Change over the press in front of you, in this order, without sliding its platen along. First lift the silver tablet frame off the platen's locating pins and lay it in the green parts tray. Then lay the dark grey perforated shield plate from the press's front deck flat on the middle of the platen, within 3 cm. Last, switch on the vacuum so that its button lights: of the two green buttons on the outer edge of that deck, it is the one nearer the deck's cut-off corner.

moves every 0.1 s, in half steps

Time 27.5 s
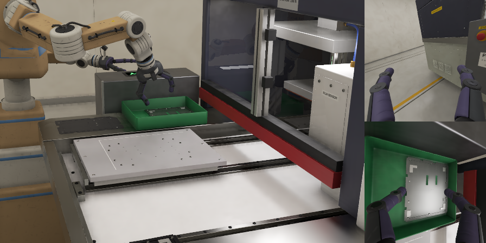C518 R483616681524584549585458531078t500452646i500547647e421562622 L438626855597507476475514404126t500575646i500426647e321613846

R498452500e503464506 L498452500e504458499
R498456500e505464505 L498456500e504460499
R498458500e505464505 L498458500e504460499
R496456501e503464506 L498458500e504460499
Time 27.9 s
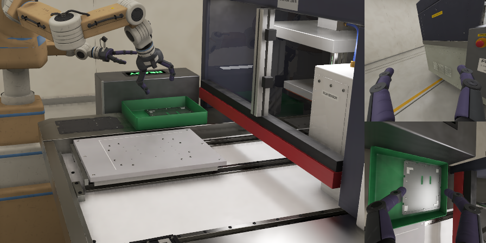C518 R484606681524584549585457531078t500452646i500547647e421554622 L438616855597507476475514404126t500575646i500426647e321604846

R496458501e503464506 L498460498e504460497
R498458500e505464505 L498458500e504460497
R498458500e505464505 L498458500e504460499
R496460501e503464506 L498458500e504460499
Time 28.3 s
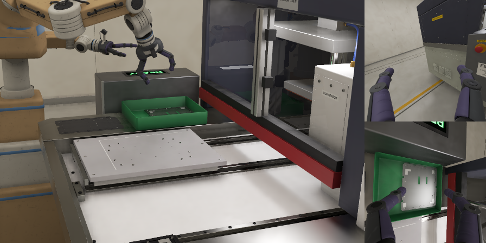C518 R484597681524584549585457532078t500452646i500547647e421546623 L438608855597507476475514404126t500575646i500426647e321596845

R496458501e505464505 L496458501e504460499
R498456500500500500500e505462505 L496458501e504460499
R498456500e505464505 L498458500e504460499
R496458501e503464506 L498458500e506460499
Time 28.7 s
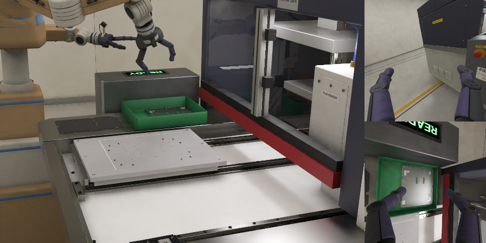C518 R484589681524584549585457531078t500452646i500547647e421537623 L438599855597507476475514404126t500575646i500426647e321587845

R496460501e503462506 L498458500e506460499
R498458502e505462505 L498458500e504460499
R496458501e505464505 L498460500e504460499
R496458501e503464506 L498458500e504460499
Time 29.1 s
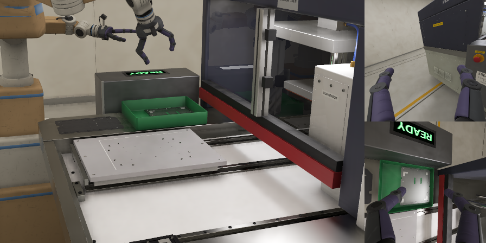C518 R483580681524584549585458532078t500452646i500547647e421529623 L438590855597507476475514404126t500575646i500426647e322578844

R498456500e505464505 L496456501e504460499
R498456500e505464505 L496458501e504460499
R496458501e505464505 L498460498e504462499
R496460501e503466506 L498460500e506462499
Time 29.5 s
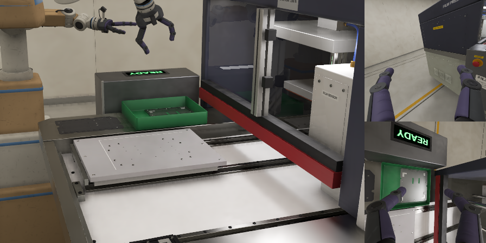C518 R483571682524584549585458532078t500452646i500547647e421521624 L438582855597507476475514404126t500575646i500426647e322570844

R498464500e503466506 L498464500e508460497
R496476501e503474506 L498476500e508466497
R496486501 L498486500
R496494501500500500500
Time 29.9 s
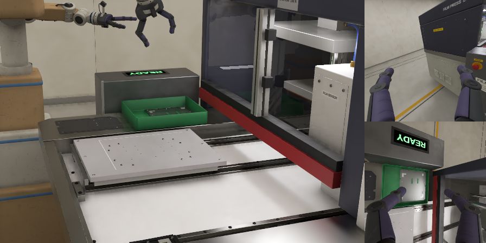C518 R483566682524584549585458532078t500452646i500547647e421516624 L438577855597507476475514404126t500575646i500426647e323563843

hold
hold
L496496501
hold
R494500499500502500500t500508494i500488488
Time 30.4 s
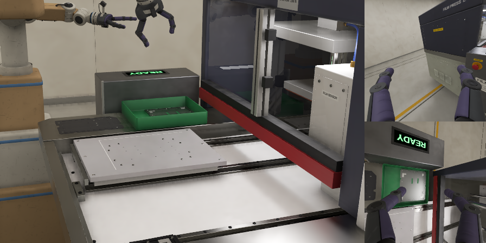C518 R483567681524584549585458531077t500453646i500547646e421516624 L438577855597507476475514404126t500575646i500426647e322563843

R488506500502508500500t500512488
R477516497502516502500t500512486i500486486
R465528495503524504500t500511489i500489492
R457534496504528503500i500489496
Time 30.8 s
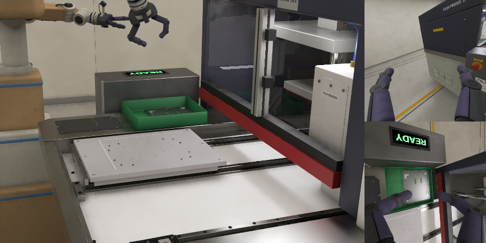C518 R478572681529584546589459519043t500469631i500529631e415516619 L438577855597507476475514404126t500575646i500426647e322563843

R451540496506532503500i500490499e457484463
R449542497507534505500t500503500i500495500e459478467
R449544497507534505500t500505500i500497500e466478474
R451544496504534503500t500506500
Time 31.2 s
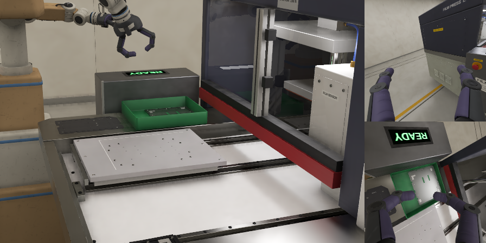C518 R468582680537583541592462494031t500474630i500522631e407512612 L438577855597507476475514404126t500575646i500426647e322563843

R449544497505536505500t500504499i500497499
R449542495507536505500t500507497i500490495
R449542495506534503500t500500499i500497499
R449544495504534503500t500505498i500491496
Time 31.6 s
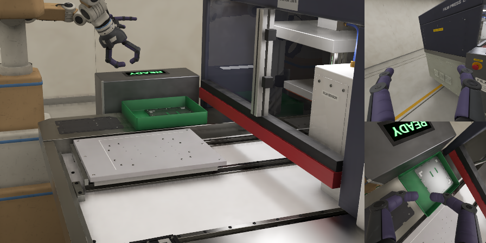C518 R458592679544583533588466468020t500479628i500516628e403510610 L438577855597507476475514404126t500575646i500426647e323563843

R451542496505534505500t500499502i500505503
R449544497507534505500
R449544497506536503500i500507503
R451544496504536503500
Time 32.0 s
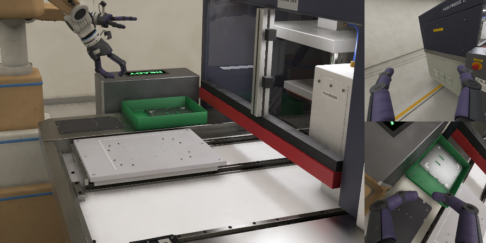C518 R447602678549584525577472444025t500479630i500520631e401515610 L438577855597507476475514404126t500575646i500426647e323563843

R451544496504534503500
R451544496504534503500
R451544496505534505500
R451544496505536505500
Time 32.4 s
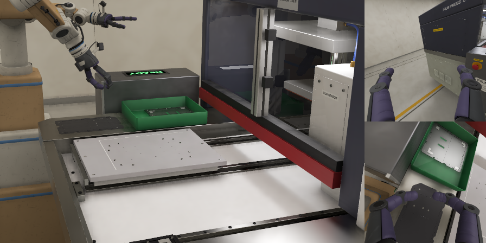C518 R437612677550585515561477424026t500479630i500521631e395526611 L438577855597507476475514404126t500575646i500426647e323563844

R451544496504536503500
R451546496504536503500
R455546496504534503500e448572531
R457548496502528502500e454564532
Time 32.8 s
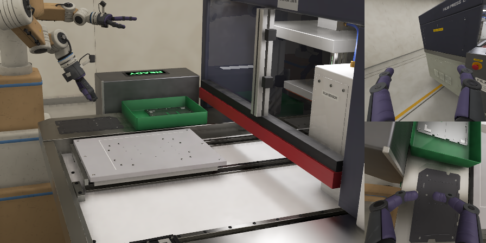C518 R427623676549587505540482410026t500479630i500521631e384541616 L438577855597507476475514404126t500575646i500426647e323563844

R457552496500518500500
R461550497500510500500
R473538498
R484522498
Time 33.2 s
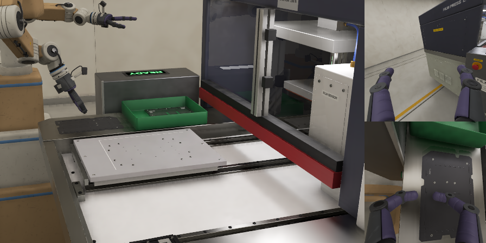C518 R420633675549587502534483408026t500479630i500521631e377549621 L438577855597507476475514404126t500575646i500426647e323563844

R494508499
hold
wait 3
R498498498
R498502498
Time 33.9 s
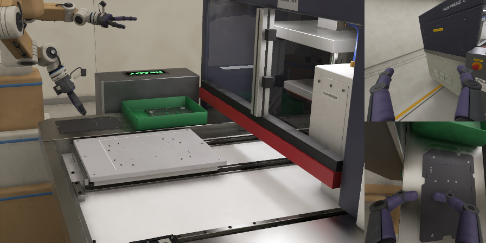C518 R420634675549587502534483408026t500479630i500521631e376550621 L438577855597507476475514404126t500575646i500426647e323563844

R498508498
R500508500
R500508500
R498508498
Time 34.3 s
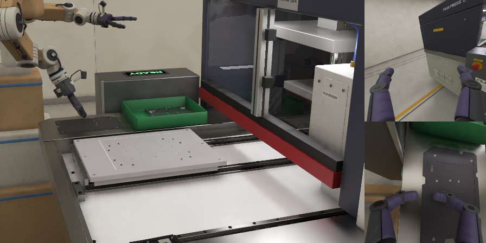C518 R420636675549587502534483408026t500479630i500521631e376551622 L438577855597507476475513404126t500575646i500426647e323563844

R498508498
R498510498
R500510500
R498496498t500499501
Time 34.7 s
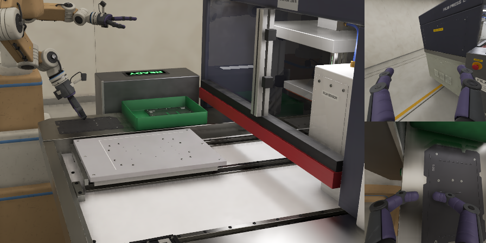C518 R420638676549587502534483408024t500480628i500521631e376551622 L438577855597507476475513404126t500575646i500426647e323563844

hold
hold
hold
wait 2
R504498487
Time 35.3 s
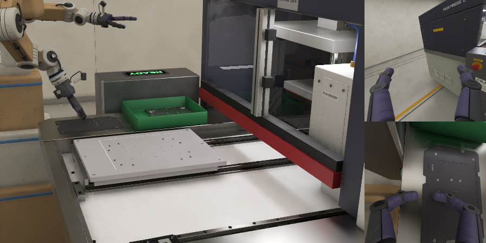C518 R420637675549587502534483408026t500479630i500521631e376551622 L438577855597507476475514404126t500575646i500426647e323563844

R509498475502498498500
R513498464502496498500
R515498458500494500500
R516498453500492502500
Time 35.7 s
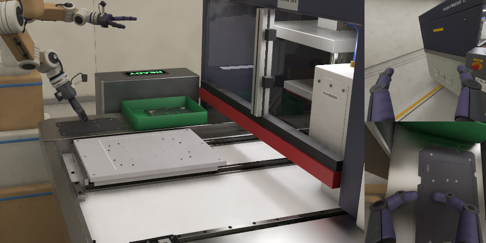C518 R422637668550587504536483408026t500478630i500521631e379545617 L438577855597507476475514404126t500575646i500426647e323563844

R516498453500492500500
R518498453500492500500
R518498453500492500500
R516498453500490500500
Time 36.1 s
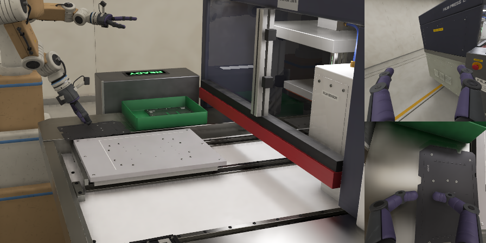C518 R427637658550587507542483411026t500478630i500521631e383536612 L438577855597507476475514404126t500575646i500426647e323563844

R516498453500488500500
R518498453500488500500
R518498453500488500500
R518498455500486500500t500500501
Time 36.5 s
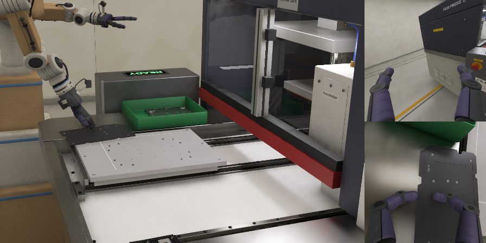C518 R430637648549587511550483415026t500478630i500521631e387529610 L438577855597507476475514404126t500575646i500426647e323563844

R517498459500486500500
R512498468498490500500
R509498475498492500500
R504498485
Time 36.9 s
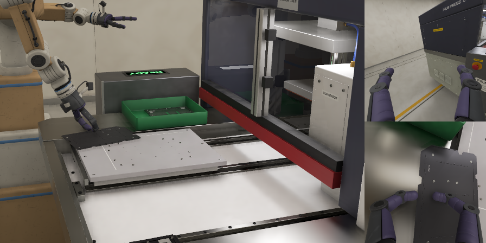C518 R433637641547587515557483420026t500479630i500521631e389525609 L438577855597507476475514404126t500575646i500426647e323563844

hold
hold
hold
R495500495500498498500
R492500489500496498500
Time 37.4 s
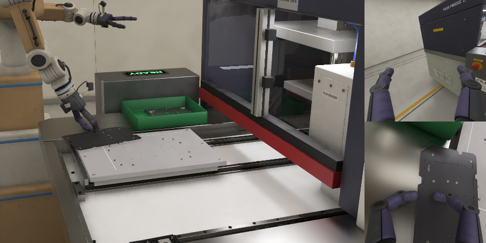C518 R434637640547587515558483420026t500478631i500521631e389525608 L438577855597507476475514404126t500575646i500426647e323563844

R490502487500492500500t500500499
R490502487498490500500
R496502486t500501500
R503500490
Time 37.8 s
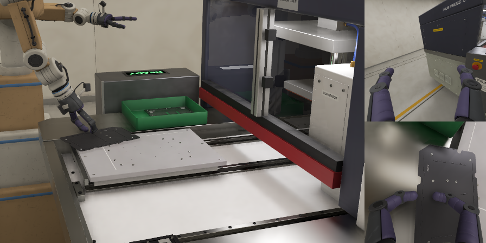C518 R432637638546587518562483423027t500477629i500521631e389524608 L438577855597507476475514404126t500575646i500426647e323563844

R503496492
R503492492t500503500
R503486496
R504476497497500496500t500505498
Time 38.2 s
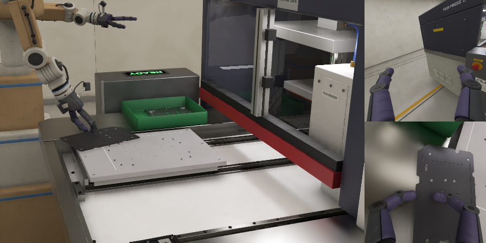C518 R432636637546587518562483423029t500475632i500521631e390522608 L438577855597507476475514404126t500575646i500426647e323563844

R505460495497500494500t500506498
R507446491495500495500t500507497
R512436486491500493500
R517430479488500489500t500507497
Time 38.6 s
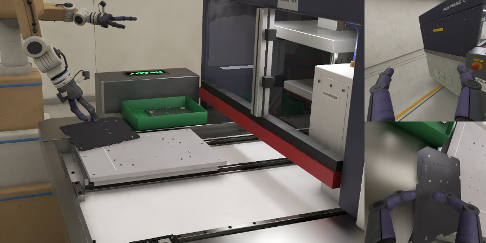C518 R433625636549586514561478424028t500476631i500521631e394512607 L438577855597507476475513404126t500575646i500426647e323563844

R524432471488500487500t500507497
R529434464486500488500t500507498
R533440457482500486500
R534450455479500483500
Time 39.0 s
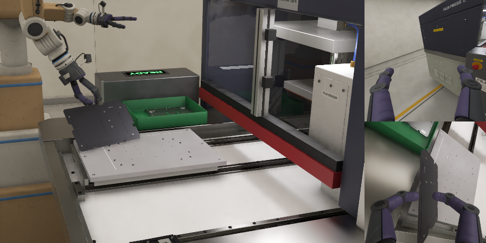C518 R439611630556583506559465427022t500482627i500521631e401499608 L438577855597507476475513404126t500575646i500426647e323563844

R533460457479500481500t500501502
R527468462477500479500t500499503
R524476469475500477500t500497504
R519482475475500477500t500496504
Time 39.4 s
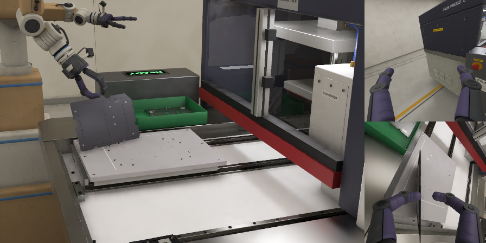C518 R445603621567574493553446435020t500484628i500521631e401499608 L438577855597507476475514404126t500575646i500426647e323563844

R514488482475500477500t500494504
R507494489475500479500t500494503
R503494494477502481500t500497500
R499494496482502484500
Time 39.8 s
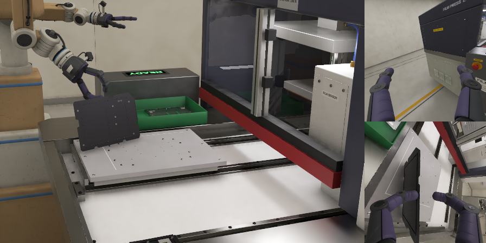C518 R448601618577561481544428446026t500478631i500521631e394510606 L438577855597507476475514404126t500575646i500426647e323563844

R498502498493500493500t500500499
R498510500504500501500t500506499i500495500
R496516503516500512500
R493522505525500519500i500495500
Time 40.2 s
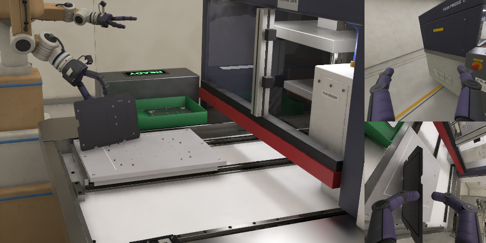C518 R448604618576562482544429445019t500483630i500518631e394511606 L438577855597507476475514404126t500575646i500426647e323563844

R489522510527500523500t500502500i500496500
R487522512525500523500t500498500i500498499
R485518512525500521500t500503498i500491496
R487512512521500519500t500509495i500484491
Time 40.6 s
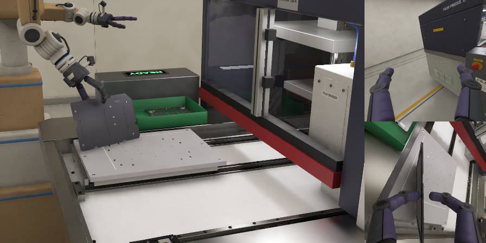C518 R446610621566575495554449433013t500484629i500513630e398503607 L438577855597507476475514404126t500575646i500426647e323563844

R487506512514500512500t500513493i500480488
R489502510t500512494i500485491
R491502507i500487493
Rt500511495i500486493
